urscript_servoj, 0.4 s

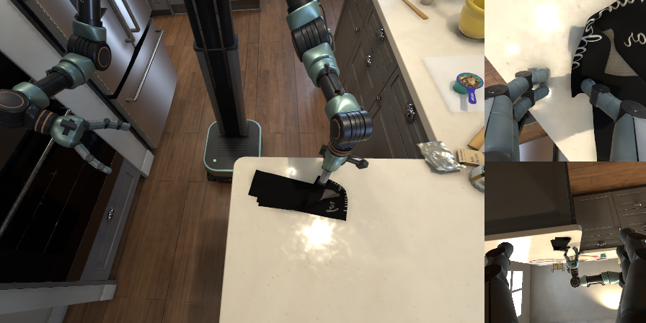R joints 27 19 81 66 -104 -164, 546 -201 1075, 1 72 -69, -100 6 5, 126, tips 0 -75 145, 12 74 147, -12 74 147. L joints 27 24 64 22 -90 143, 555 433 932, 5 -1 -100, 89 -45 5, 40, tips 0 29 145, 12 -28 146, -12 -28 147. Torso joints 875. Camera 859 242 1586, -47 -11 -88, -6 99 -9
servoj([0.4631, 0.3385, 1.4168, 1.1548, -1.8134, -2.8655]) # right
rq_move(0) # right
set_thumb([0.000, -0.075, 0.145]) # right
set_index([0.012, 0.074, 0.147]) # right
set_middle([-0.012, 0.074, 0.147]) # right
servoj([0.4739, 0.4176, 1.1217, 0.3842, -1.5789, 2.5034]) # left
rq_move(175) # left
set_thumb([0.000, 0.029, 0.145]) # left
set_index([0.012, -0.028, 0.146]) # left
set_middle([-0.012, -0.028, 0.147]) # left
set_torso([0.875])

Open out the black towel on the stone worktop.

set_thumb([0.000, -0.076, 0.145]) # right
servoj([0.4734, 0.4178, 1.1215, 0.3846, -1.5776, 2.5034]) # left
rq_move(196) # left
set_thumb([0.000, 0.023, 0.145]) # left
set_index([0.012, -0.022, 0.147]) # left
set_middle([-0.012, -0.022, 0.147]) # left
